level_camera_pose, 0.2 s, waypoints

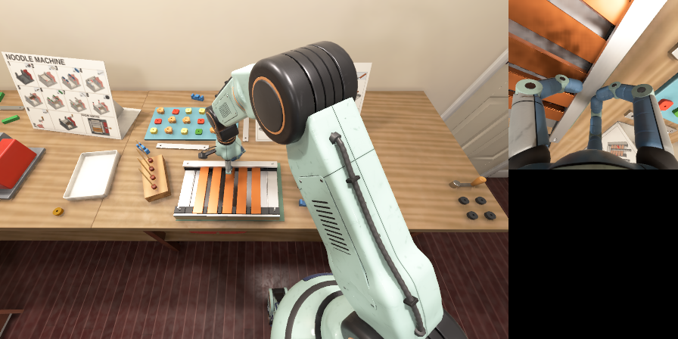R -89 656 449, -1 100 5, 1 -5 100, 17, tips 0 -25 132, 6 10 129, -7 10 129. Base. Head 0 57. Camera 696, 0 84 54, 100 0 0
R478664362499600505501495600017t500500500i500500500m500500500 B500500500 E500500

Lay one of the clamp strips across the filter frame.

R478664362499600505501495600001t500526478i498480490m501480492
